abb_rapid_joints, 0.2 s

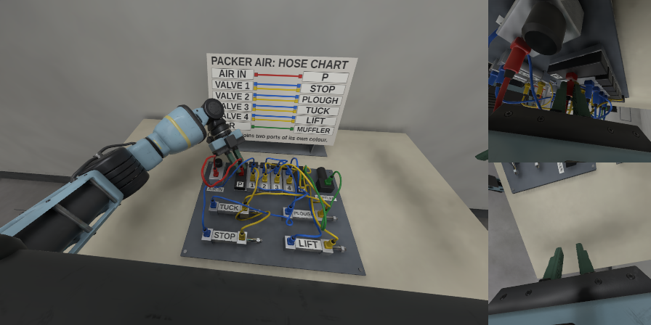R joints 134 75 -99 83 104 -101 99, 461 -523 247, -1 18 -98, 100 1 0, 26. L joints 89 14 -63 53 105 -99 -97, 525 53 77, -51 -51 -69, 71 -71 0, 12. Torso joints 437. Base. Head 5 50. Camera 173 7 524, 64 6 -76, 9 -100 0
T_ROB_R: MoveAbsJ [134.3,75.5,-99.2,82.7,104.0,-100.6,98.7], vmax, fine, tool0;
T_ROB_R: g_MoveTo 25.7;
T_ROB_L: MoveAbsJ [89.2,14.1,-63.4,53.4,105.2,-99.2,-97.0], vmax, fine, tool0;
T_ROB_L: g_MoveTo 12.5;
Set_torso [436.6];
Set_base [0.0,0.0,0.0];
Set_head [5.4,49.9];

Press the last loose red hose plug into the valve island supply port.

T_ROB_R: MoveAbsJ [134.2,75.3,-99.3,82.4,104.0,-100.6,98.7], vmax, fine, tool0;
T_ROB_L: MoveAbsJ [88.3,13.8,-63.8,52.2,104.3,-98.5,-98.3], vmax, fine, tool0;
T_ROB_L: g_MoveTo 0.0;
Set_base [0.1,0.1,0.0];
